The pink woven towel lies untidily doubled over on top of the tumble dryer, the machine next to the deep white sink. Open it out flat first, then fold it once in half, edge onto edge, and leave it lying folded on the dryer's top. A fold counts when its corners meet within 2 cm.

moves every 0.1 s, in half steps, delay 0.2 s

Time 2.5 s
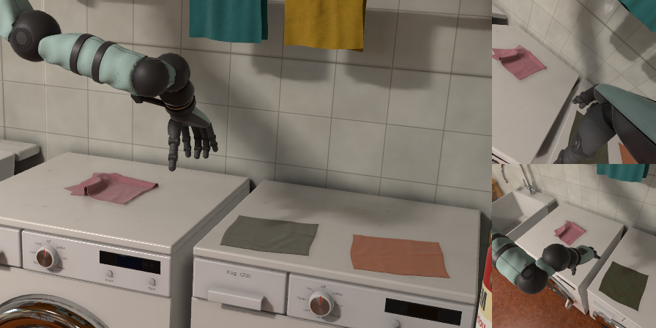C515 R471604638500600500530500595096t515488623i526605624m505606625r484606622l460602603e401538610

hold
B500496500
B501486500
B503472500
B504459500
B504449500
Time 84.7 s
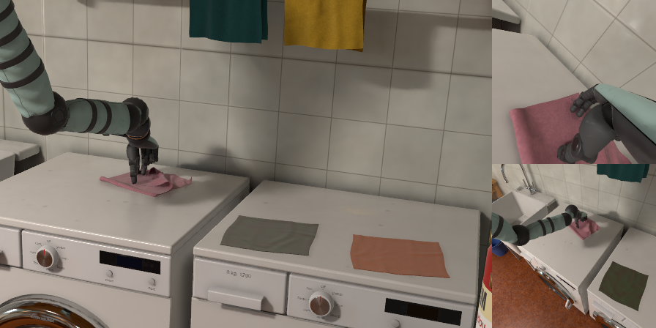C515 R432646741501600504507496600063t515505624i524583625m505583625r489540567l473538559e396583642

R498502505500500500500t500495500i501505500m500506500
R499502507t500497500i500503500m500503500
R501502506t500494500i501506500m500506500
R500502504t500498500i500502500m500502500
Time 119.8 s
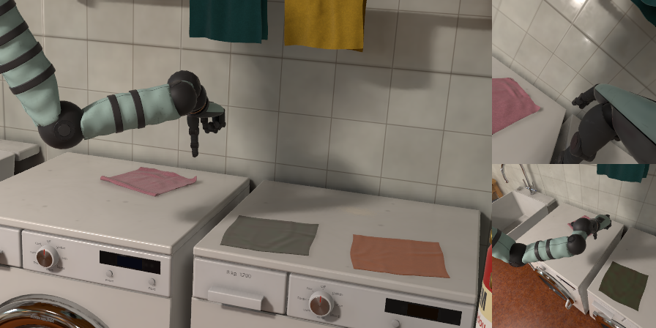C515 R479608698510595530529469590096t515488623i525601626m505606625r489540566l473538560e411584618

done
